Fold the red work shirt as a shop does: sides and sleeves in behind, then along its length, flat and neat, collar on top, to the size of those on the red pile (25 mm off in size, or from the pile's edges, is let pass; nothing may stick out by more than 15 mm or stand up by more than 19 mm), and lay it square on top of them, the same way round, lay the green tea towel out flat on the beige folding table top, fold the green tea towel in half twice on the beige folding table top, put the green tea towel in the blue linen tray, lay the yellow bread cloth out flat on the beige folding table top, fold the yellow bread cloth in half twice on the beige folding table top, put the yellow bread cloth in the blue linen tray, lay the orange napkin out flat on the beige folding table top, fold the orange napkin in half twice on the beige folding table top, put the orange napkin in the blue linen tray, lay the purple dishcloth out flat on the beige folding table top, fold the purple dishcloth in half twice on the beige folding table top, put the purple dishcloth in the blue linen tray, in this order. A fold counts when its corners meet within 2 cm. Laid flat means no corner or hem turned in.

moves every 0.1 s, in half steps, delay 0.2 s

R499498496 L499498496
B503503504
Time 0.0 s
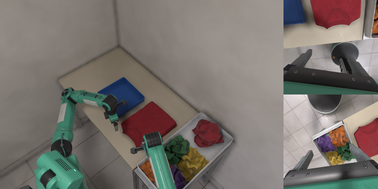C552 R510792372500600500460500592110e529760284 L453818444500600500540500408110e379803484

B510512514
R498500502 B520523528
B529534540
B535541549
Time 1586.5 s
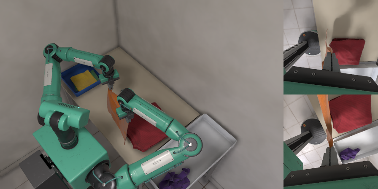C552 R477778424500600500589500546001e550733365 L447778483500600500589500545002e363736515

B507513508
B513526516
B519539524
B523549530
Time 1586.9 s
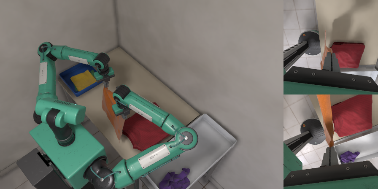C552 R474778428500600501588500548001e546733374 L442778486499600501588500548002e355736518

B525554533
B527557535
B527556535
B524552532
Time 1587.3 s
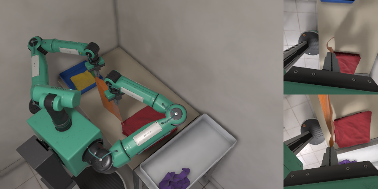C552 R456778460500600500583500556001e534733416 L419779515500600500583500556002e327737538

B521545528
B517534522
B510521514
B504509506
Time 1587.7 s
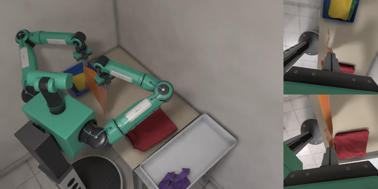C552 R439778485500600500577500563001e522733446 L398778536500600500578500563002e306736551

hold
hold
R500500500
hold
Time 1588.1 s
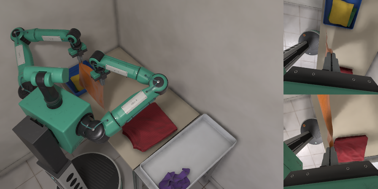C552 R437778488500600501576499565001e520733449 L395778538500600501577500564002e304736552

hold
hold
hold
hold
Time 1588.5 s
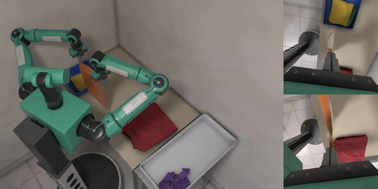C552 R436778490500600500576500565001e520733450 L394778540500600500576500564002e303737552

hold
hold
hold
hold
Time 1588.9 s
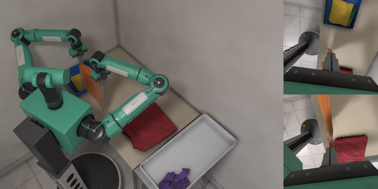C552 R437778489500600501576500565001e520733449 L394778539500600500577500564002e303737552

hold
hold
R501506496e502510500 L501504496e502508502
R499518496e502522500 L499518496e502522502
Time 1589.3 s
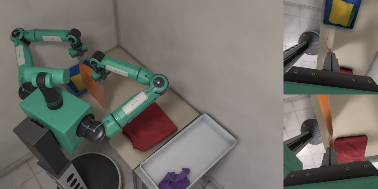C552 R437778489500600500576500565001e520733449 L394778539500600500577500564002e303737552

R500534498e500538500 L500534498e502536502
R500546498e500550502 L500546498e502546502
R500554498e502554502 L500554498e502550502
R501550496e502550502 L501550496e502550502
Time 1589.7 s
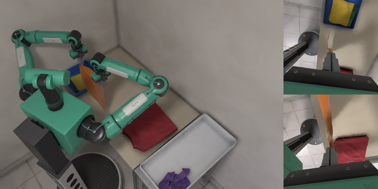C552 R437782489500600501576500565001e520737449 L394782539500600500577500564002e303740552

R501544496e502546500 L499544496e502546502
R499540496e502544500 L499540496e502542502
R499538496e500544500 L499536496e502540502
R500538498e500544500 L502538498e504542501
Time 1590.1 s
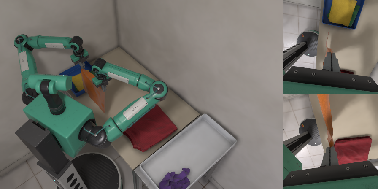C552 R437793489500600500576500565001e520747450 L394793539500600500577500564002e303751552

R500532498e500542500 L502532498e504542501
R500520498e500530498 L500520498e504530499
hold
hold
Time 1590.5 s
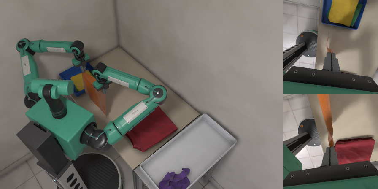C552 R437801489500600500576500565001e520757449 L394802539500600500577500564002e303760552

hold
hold
hold
hold
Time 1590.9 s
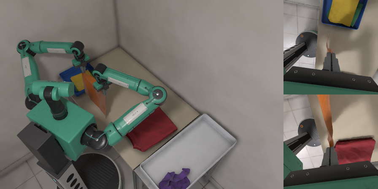C552 R437802489500600501576499565001e520757449 L394802539500600500577500564002e303760552

R501498494 L500498498
R503498492 L498498500
R507500491 L494498503
R507500489 L493498505
R507500489 L493498505
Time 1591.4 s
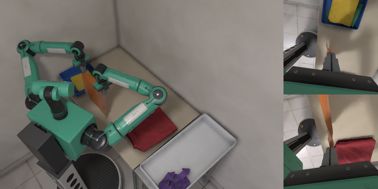C552 R437802489500600501576500565001e520757449 L394802540500600500577500564002e303761552

R507498489498500500500 L495498505
R505498491 L496498503
hold
R501500496
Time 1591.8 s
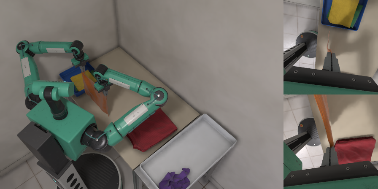C552 R438802487500600500576500565001e521757447 L393802541500600500577500564002e302761551

hold
hold
hold
hold
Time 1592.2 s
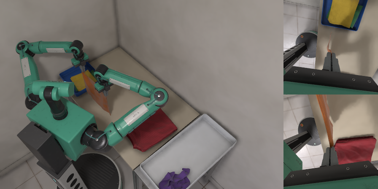C552 R439802487500600500576500565001e522758447 L392802542500600500577500564002e301762551

hold
hold
hold
hold
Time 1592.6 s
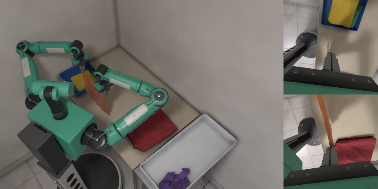C552 R439802487500600500576500565001e522758447 L392802542500600500577500564002e301762551

hold
hold
hold
hold
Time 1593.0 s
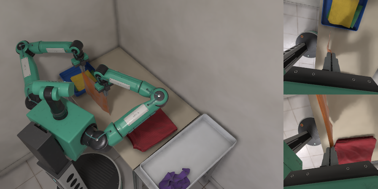C552 R439802487500600500576500565001e522758447 L392802542500600500577500564002e301762551

hold
hold
hold
hold
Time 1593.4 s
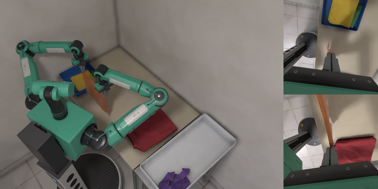C552 R439802487500600500576500565001e522758447 L392802542500600500577500564002e301762551

hold
hold
R504504499 L502504502
R508512503 L509512505
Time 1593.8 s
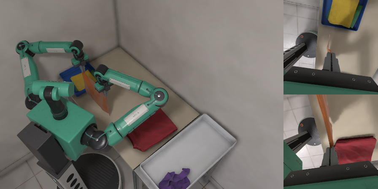C552 R439802487500600500576500565001e522758447 L392802542500600500577500564002e301762551

R518524512 L517522510
R527536519 L528532516
R534546524 L535542523500500500500
R538552527 L538548529
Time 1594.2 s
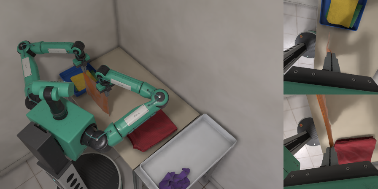C552 R441806489500600500576500565001e523760447 L395806543500600500577500564002e303763552

R540550529 L541550531
R541550531 L541552533e538516515
R541550533 L541552533
R541550533 L539550533
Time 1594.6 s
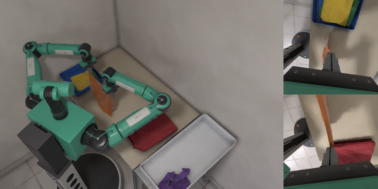C552 R450818496500600499576501565001e527770445 L404817551500600499577501564002e312767556

R541550533 L541550533
R541550531 L541550535
R541550531 L541550535
R541548531e507524493 L541550533
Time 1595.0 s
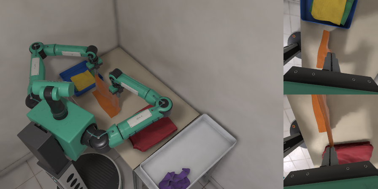C552 R457827503500600499576501565001e529775444 L412827557500600499577501564002e318770558

R543550533 L539550533e545520508
R541548535 L539548531
R541550533 L541548531
R541552533 L541552531
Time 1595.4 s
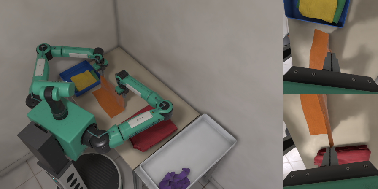C552 R466838510500600499576501565001e530781442 L420838565500600499577501564002e327775560

R541552533 L541552531
R539552533 L541550531
R539552531 L539550533
R539550531 L539550533
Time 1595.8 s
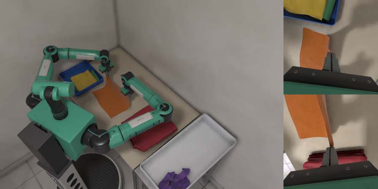C552 R476851518500600499576501565001e530789443 L430851573499600499577501564002e339782562

R539550531 L539550531
R539550533 L539550531
R541552533 L541550533
R541550533 L539550533
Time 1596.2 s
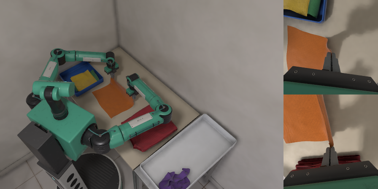C552 R484862525500600499576501565001e529794445 L439862580500600499577501564002e349789561

R541550531 L539550531
R539548531 L537548531
R534544526 L532544528
R527538523 L525540523
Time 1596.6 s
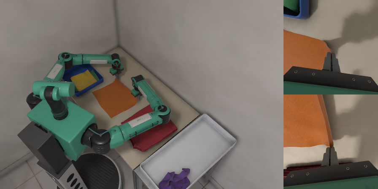C552 R492872531500600499576501565001e528799446 L446871586500600499577501564002e358794559

R518528516 L518528516
R509516509 L509516509
R503506504 L503506504
hold
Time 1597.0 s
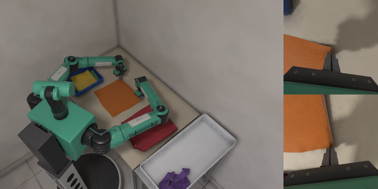C552 R497880536500600499576501565001e526803449 L452879591500600500577500564002e367800556

hold
R500498498
hold
hold
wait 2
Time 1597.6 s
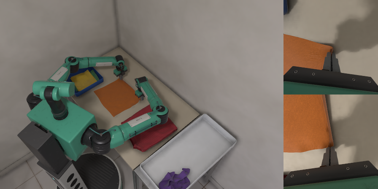C552 R498880536500600500576500565001e525804449 L452879591500600500577500564002e368801556

R500498500 L498500500
R500496502500502500500 L500498502
R503494506 L503496506500502500500
R505494507500504500500 L507494509
R507494509500504500500 L510492513500504500500
R508494511500504498500 L512492515500504500500
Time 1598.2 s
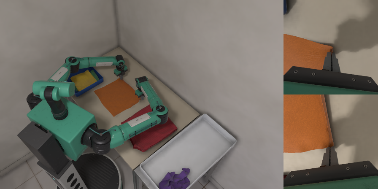C552 R498880537500600500577500564001e525804450 L453879592500600500577500564002e369801555

R508496513500504498500 L512494515502504500500
R508500511 L512498515
R507502509500502500500 L512500513502502500500
R507502507 L512500511500502500500
